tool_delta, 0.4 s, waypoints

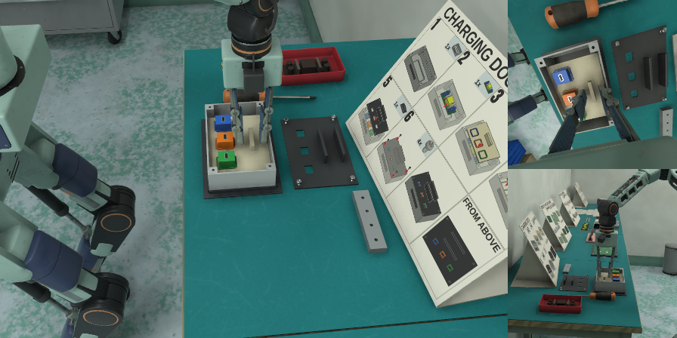R -4 625 669, 0 100 -1, 100 0 9, 30. Base. Camera 687, 0 74 68, 100 0 0

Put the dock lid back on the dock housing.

R500524467500500500535 B500500500
